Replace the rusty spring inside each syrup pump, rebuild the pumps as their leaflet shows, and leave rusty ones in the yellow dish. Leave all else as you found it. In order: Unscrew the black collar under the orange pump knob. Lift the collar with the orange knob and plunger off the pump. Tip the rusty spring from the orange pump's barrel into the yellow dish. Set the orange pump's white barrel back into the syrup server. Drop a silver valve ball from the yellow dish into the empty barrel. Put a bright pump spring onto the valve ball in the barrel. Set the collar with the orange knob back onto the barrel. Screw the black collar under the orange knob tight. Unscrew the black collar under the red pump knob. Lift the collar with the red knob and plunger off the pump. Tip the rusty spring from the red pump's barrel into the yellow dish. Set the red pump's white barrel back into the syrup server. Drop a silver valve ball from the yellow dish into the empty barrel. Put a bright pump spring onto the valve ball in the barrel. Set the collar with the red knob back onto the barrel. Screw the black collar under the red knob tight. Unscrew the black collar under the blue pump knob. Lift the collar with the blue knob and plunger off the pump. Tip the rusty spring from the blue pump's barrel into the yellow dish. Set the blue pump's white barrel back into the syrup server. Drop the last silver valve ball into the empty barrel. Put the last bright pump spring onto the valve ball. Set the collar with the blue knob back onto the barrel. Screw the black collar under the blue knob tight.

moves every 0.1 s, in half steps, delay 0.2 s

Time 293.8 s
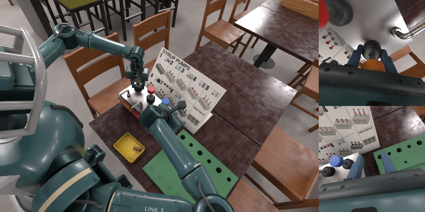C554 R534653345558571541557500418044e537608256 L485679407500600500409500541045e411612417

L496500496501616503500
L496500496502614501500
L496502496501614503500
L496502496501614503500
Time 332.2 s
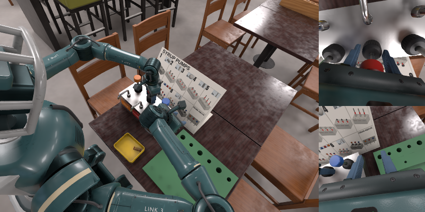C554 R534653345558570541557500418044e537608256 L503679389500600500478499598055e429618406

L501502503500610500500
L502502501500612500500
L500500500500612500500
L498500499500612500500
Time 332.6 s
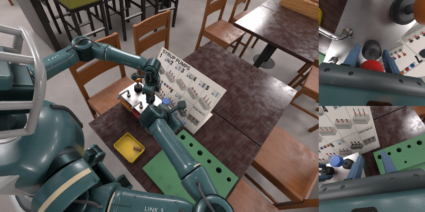C554 R534653345558570541557500418044e537608256 L502679389500600501556499583055e429619406

L500500500500612500500
L500502500500612500500
L500502500500612500500
L500500500500612500500
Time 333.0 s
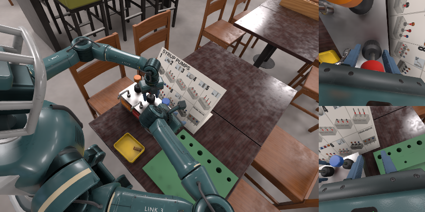C554 R534653345558570541557500418044e537608256 L502679390501600500599499515055e429619406

L500500500500612500500
L500500500500610500500
L500500500499610502500
L500500500499608502500
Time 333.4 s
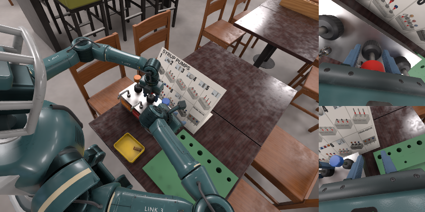C554 R534653345558570541557500418044e537608256 L502679390501600500571499430055e429620406

L500500500500586500500
L500500500500558500479
L500500500500530500500
L500500500500514500500
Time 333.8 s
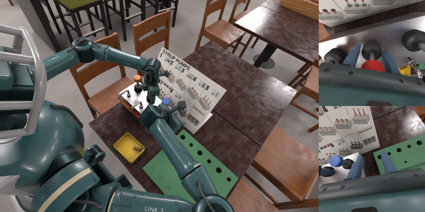C554 R534653345558570541557500418044e537608256 L502679390500600499517499401053e429620406

hold
hold
hold
hold
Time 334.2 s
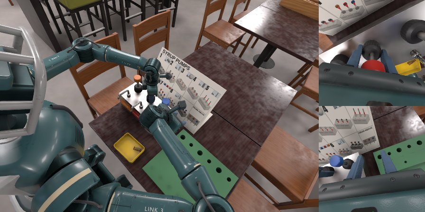C554 R534653345558570541557500418044e537608256 L502679390500600499510499401045e429620406

L500500500500458500500
L500500500500416500500
L500500500500396500500
Re499500502 L500500500500392500500e500490500
L500500500500388500500
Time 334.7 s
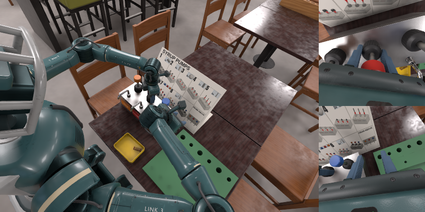C554 R534653345558570541557500418044e537608256 L502679390500600499556499417045e429620406

L500500500500388500500
L500500500500388500500
L501500498500388500500
L501498498500388500500
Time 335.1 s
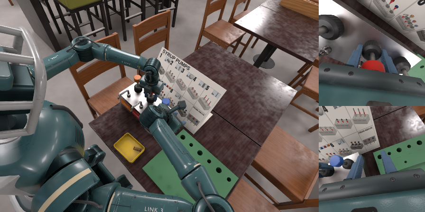C554 R534653345558571541557500418044e537608256 L502679390501600499597499474045e429619406

L501498498500388500500
L501498498500388500500
L503498499500388500500
L503498499500388500500
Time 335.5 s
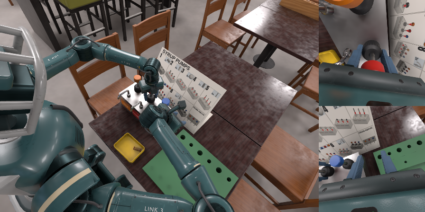C554 R534653345558570541557500418044e537608256 L502679390501600500584499554045e429618406

L503498499500388500500
L503498499500388500500
L503500499500388500500
L503500499500388500500
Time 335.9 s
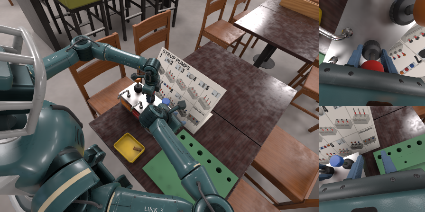C554 R534653345558570541557500418044e537608256 L502679389500600501508499600045e429618406

L503500499500388500500
L503500499500388500500e502488496
L502500501500388500500
L502500501500388500500
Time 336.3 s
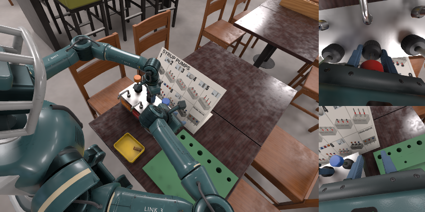C554 R534653345558570541557500418044e537608256 L503679389500600501440499580045e429617405

L502500501500388500500
L502500501500388500500
L500500500500388500500
L500500500500388500500
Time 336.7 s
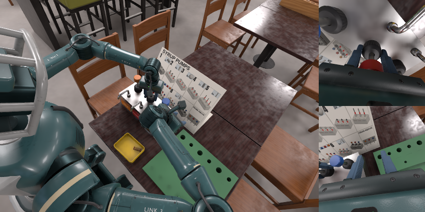C554 R534653345558570541557500418044e537608255 L503679390499600500401499511045e430615405

L499500502500392500500
L500500500500412500500
L500500500500438500515
L500500500500468500510
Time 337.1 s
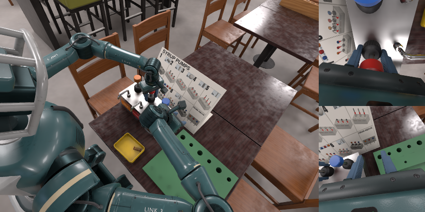C554 R534653345558570541557500418044e537608255 L503679390499600500427499432045e430614405

hold
hold
L500500500500508500500
L500500500500540500500
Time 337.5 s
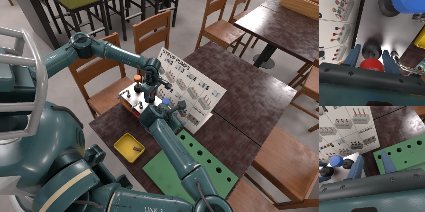C554 R534653345558570541557500418044e537608255 L503679390499600500437499422055e430614405

L500500500500576500500
L500502500500598500500
L500502500500604500500
L500502500500606500500
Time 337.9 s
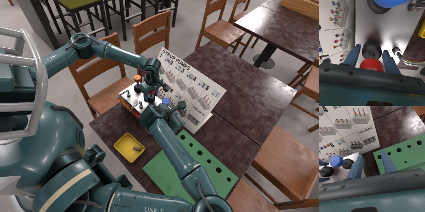C554 R534653345558570541557500418044e537608255 L503679390499600500409499459055e430615405

L499500502500608500500
L499500502500608500500
L500500500500608500500
L500500500500608500500
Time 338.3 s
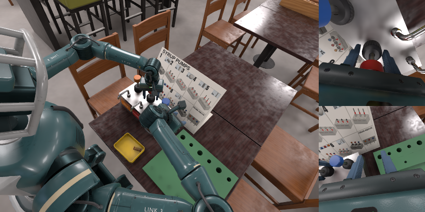C554 R534653345558570541557500418044e537608255 L503679390499600500407499536055e429616405

L500502500500608500500
L500502500500606500500
L500502500500608500500
L502500501500608500500
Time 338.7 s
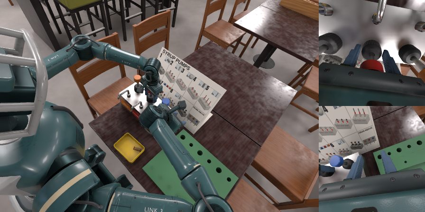C554 R534653345558570541557500418044e537608255 L503679389500600501460499592055e429618406

L502500501500608500500
L500500500500608500500
L500500500500606500500
L500500500500606500500
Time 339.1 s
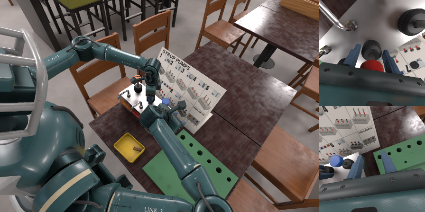C554 R534653345558570541557500418044e537608255 L502679389500600501538499593055e429619406

L500500500500608500500
L500502500499608502500
L500502500499604502500e501494498
L501502498500582500500
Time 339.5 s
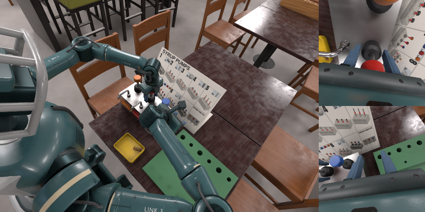C554 R534653345558570541557500418044e537608255 L502679390500600500592499539055e429619406

L501500498500556500479
L500500500500530500500
L500498500500512500500
hold
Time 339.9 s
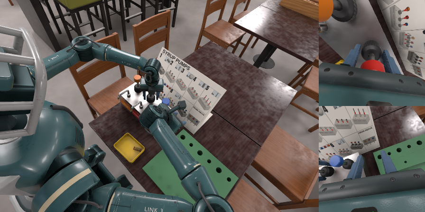C554 R534653345558570541557500418044e537608256 L502680390500600500600500495046e429619405

hold
hold
hold
L500498500500460500500
L500498500500420500500
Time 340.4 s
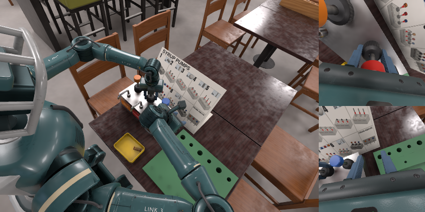C554 R534653345558570541557500418044e537608256 L502680390500600500600500496044e429619406

L500498500500400500500
L500498500501396498500
L502498501501392498500
L502498501500392500500
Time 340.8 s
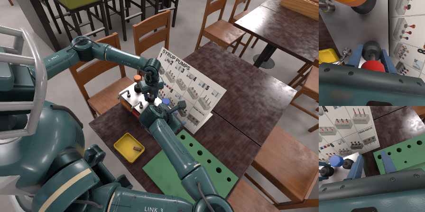C554 R534653345558570541557500418044e537608256 L502679389500600500583500556044e429618406

L502498501501392498500
L502498501501392498500
L502498501500392500500
L502498501500392500500
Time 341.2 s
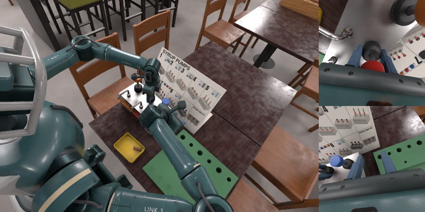C554 R534653345558570541557500418044e537608256 L502679389500600500518500598044e429618406

L502498501501392498500
L501498503502392501500
L501498503500394500500
L501498503500392500500
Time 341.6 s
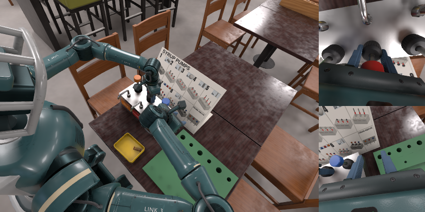C554 R534653345558570541557500418044e537608256 L503679389500600500435500576044e429617406

L502498501502392501500
L502498501502392501500
L500498500500392500500
L499500502500392500500
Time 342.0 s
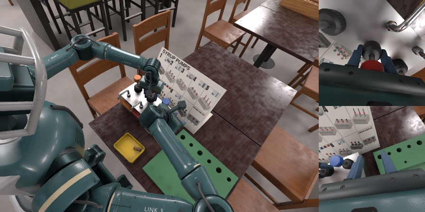C554 R534653345558570541557500418044e537608256 L503679390499600500401499516044e430617405

L499500502500392500500
L500500500500396500500
L500500500500416500500e504488497
L500500500500442500500
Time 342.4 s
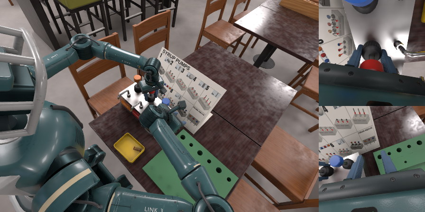C554 R534653345558570541557500418044e537608256 L503679390500600499424499435044e429616405

L500494500500470500500
L500490500
hold
hold
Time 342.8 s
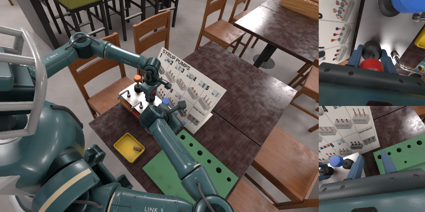C554 R534653345558570541557500418044e537608256 L503678390500600499437499422044e429614405

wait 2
L500488500
L500474500
L498452499
R499500502 L498436499
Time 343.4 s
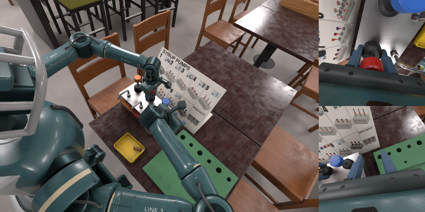C554 R534653345558570541557500418044e537608256 L503676390500600499437499422044e429612405

R493500510 L498428499
R486500522 L501426498
R477500542 L500412500
R465500561 L497402501
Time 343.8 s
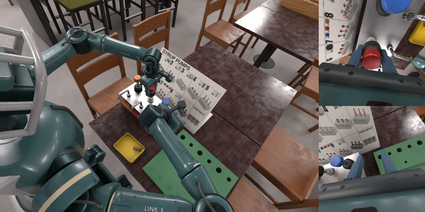C554 R533653346558570541557500418044e537608259 L502663390500600499437499422044e428605404

R451500578 L487408509
R444500588e483480617 L472426520
R441500591e474484617 L448452536
R442498592 L427476551
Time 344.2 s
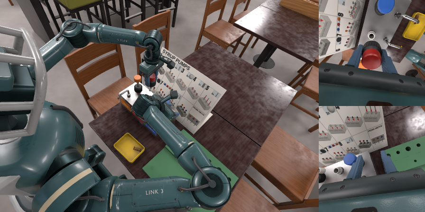C554 R525653360558571541557500418044e536605280 L501644391500600499437499422044e426597404

R442502592 L414488560
R443506590 L408494561
R450516578 L409500559
R460528561 L414502555
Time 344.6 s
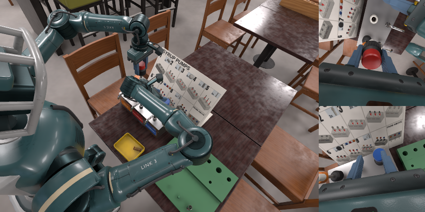C554 R511654382558571540557500418044e527604303 L482638404500600499437500422044e408595414

R476546539 L425500547
R487554521 L439498536
R495544509 L459498524
R499528502 L476500517
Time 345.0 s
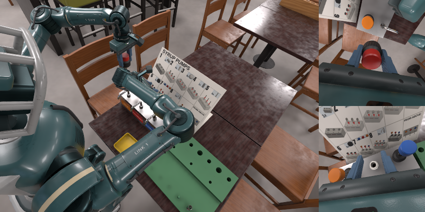C554 R504662392558571540557500418044e522609313 L466639414500600499437499422044e392597419

R500512500 L489500508
hold
hold
hold
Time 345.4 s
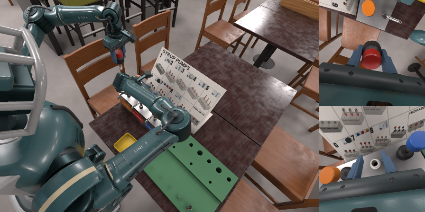C554 R504666392558570541557500418044e521611314 L463639416500600499437499422044e389598420

R500510500
R500522500
R498536499
R499542497
R501540498
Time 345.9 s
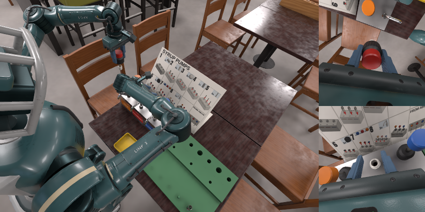C554 R504669392558570541557500418044e521613315 L463639416500600499437499422044e389598420

R500532500
R500522500
R500514500500500500471
R500510500
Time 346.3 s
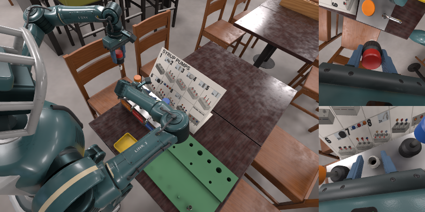C554 R504677392558570541557500418044e521617315 L463639416500600499437499422044e389598420

hold
hold
R500500500
hold
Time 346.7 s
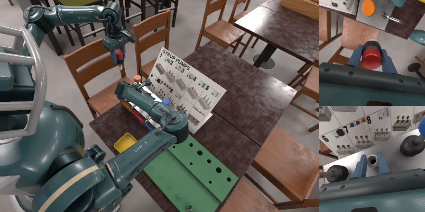C554 R504678392558570541557500418024e521618316 L463639416500600499437499422044e389598420

hold
R500488500
R500472500
R498448499
R498430499
R498416499
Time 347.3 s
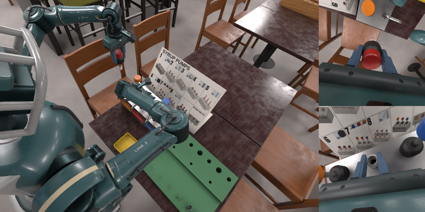C554 R504674392558571541557500418024e521614315 L463639416500600499437499422044e389598420

R499412502
R500406500
R501406498
R497420492504496502500
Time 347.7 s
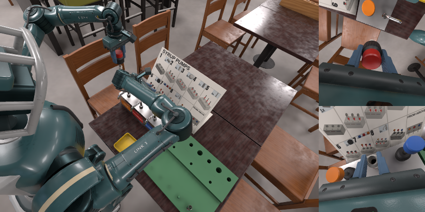C554 R504657392558571541558500418024e521604312 L463639416500600499437499422044e389598420

R489444481504490506500
R474470462506480514500
R459492443507470522500
R448504425508460529500
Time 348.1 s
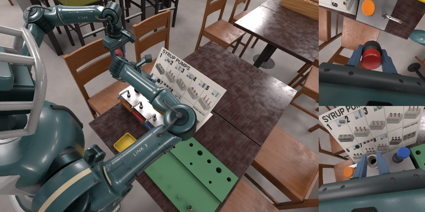C554 R501641387551572547564505423024e524599305 L463639416500600499437499422044e389598420

R441510412507454535500
R436514405505452538500
R434514404502452539500
R433516401497450541500
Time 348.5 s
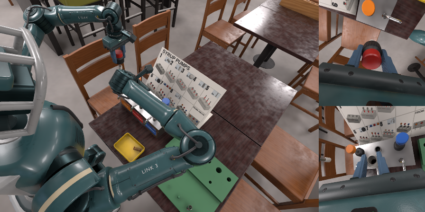C554 R491642372521577561579523443024e535606283 L463639416500600499437499422044e389598420

R435522402494450544500
R441538409489454548500
R448556422484460554500
R463580445478470561500
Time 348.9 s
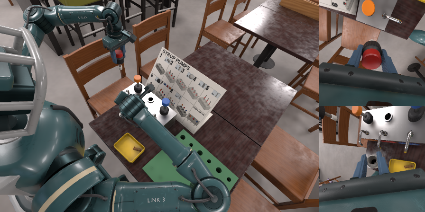C554 R476648349470577556582551474024e538618259 L463638416500600499437499422044e389598420

R475596465476482562500
R487600482476492557500e488566483
R495590493478498547500e490554497
R499576497484500537500
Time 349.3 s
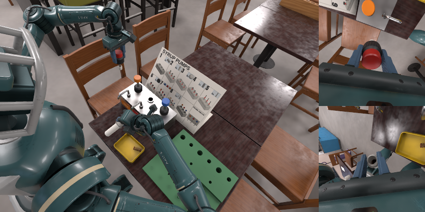C554 R470663341435565538561575476024e536633250 L463639416500600499437499422044e389598420

R499558497486500529500
R498540499490500520500
R498524499495500511500
R498512499497500505500
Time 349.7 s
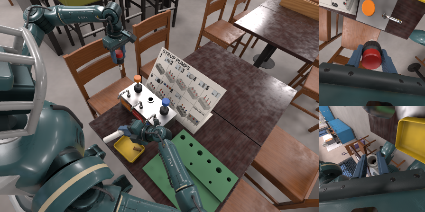C554 R470679340419549531539586466024e534642251 L463639416500600499437499422044e389598420

R500504500
hold
hold
R500508500498504504500
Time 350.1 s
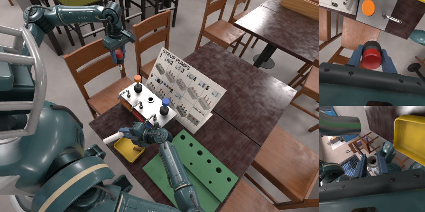C554 R470681340417547530537586465024e534643251 L463639416500600499437499422044e389598420

R500520500495512506500
R501544498491522513500
R503560499488530519500
R503566499481538524500
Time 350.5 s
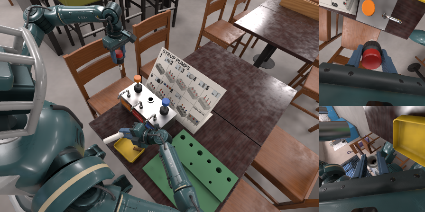C554 R470683340418546534532586461024e533645249 L463639416500600499437499422044e389598420

R503558499472540524500
R501542498463538524500
R501526498457534523500e502490496
R500516500454532524500e507484504
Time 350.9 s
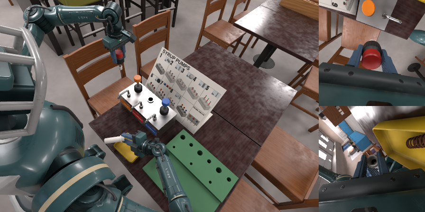C554 R470697340422539549504581442024e530649244 L463639416500600499437499422044e389598420

R502512501454532524500e507484504
R501510498454530524500e509482505
R501508498455528522500
R501506498455528522500
